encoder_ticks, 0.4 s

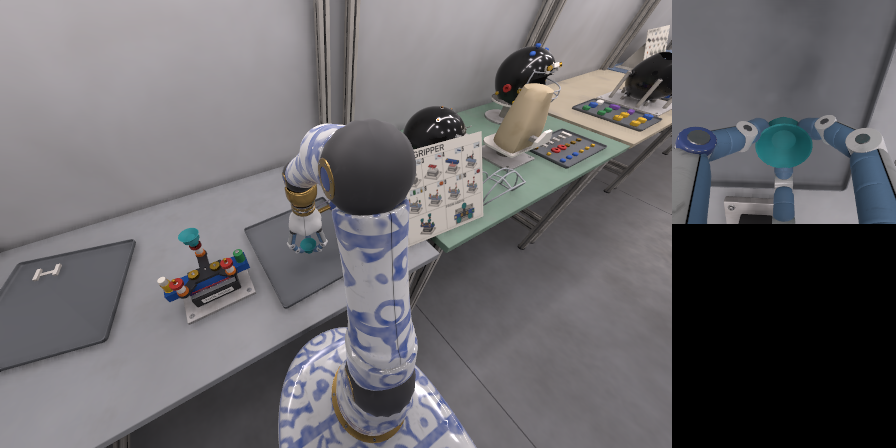R joints 13 15 7 116 -2 49 -160, 447 -48 73, 0 0 -100, -91 42 0, 29, tips 0 -23 145, 20 11 145, -19 11 146. Torso joints 513. Base. Head -30 47. Camera 10 111 657, 59 -34 -73, -50 -87 0
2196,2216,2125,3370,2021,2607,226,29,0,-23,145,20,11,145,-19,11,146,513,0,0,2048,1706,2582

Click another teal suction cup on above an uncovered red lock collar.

2168,2148,2155,3313,2031,2733,240,14,0,-18,143,11,7,142,-11,6,142,513,0,0,2048,1706,2582
